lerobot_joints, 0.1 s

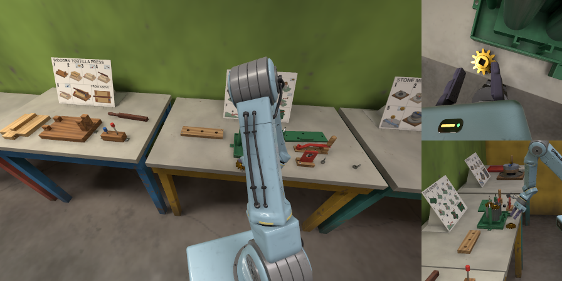R joints -4 39 -38 141 -38 -61 -134, 469 -132 75, 63 9 -77, 13 -99 0, 50. Torso joints 506. Base. Camera 19 166 696, 69 -16 -71, -22 -97 0
{"j1.pos": -3.9, "j2.pos": 38.9, "j3.pos": -38.4, "j4.pos": 141.3, "j5.pos": -38.3, "j6.pos": -60.7, "j7.pos": -134.3, "grip.pos": 70, "t1.pos": 506.3, "forward.pos": 0.0, "left.pos": 0.0, "turn_left.pos": 0.0}

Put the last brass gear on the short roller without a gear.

{"j1.pos": -3.8, "j2.pos": 39.8, "j3.pos": -38.0, "j4.pos": 141.1, "j5.pos": -37.2, "j6.pos": -61.2, "j7.pos": -134.6, "grip.pos": 70, "t1.pos": 506.1, "forward.pos": 0.0, "left.pos": 0.0, "turn_left.pos": 0.0}
